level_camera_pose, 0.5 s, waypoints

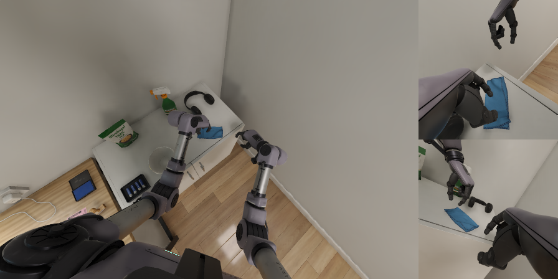R 172 733 279, -31 93 20, -37 -32 87, 25, tips 15 19 124, 23 74 125, 5 44 74, -11 40 66, -27 37 60. L -34 738 338, 0 100 0, -91 0 -42, 17, tips 15 -24 124, 22 -68 126, 5 -44 74, -11 -40 66, -27 -38 60. Base. Camera 870, 0 93 36, 100 0 0
R543683320469593520463468587025t500500500i500500500m500500500r500500500l500500500 L492685334500600500409500458017t500500500i500500500m500500500r500500500l500500500 B500500500

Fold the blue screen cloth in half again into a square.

R543683320469593520462468587025i501500500 L491699334500600500409500458016i500500499r500499500
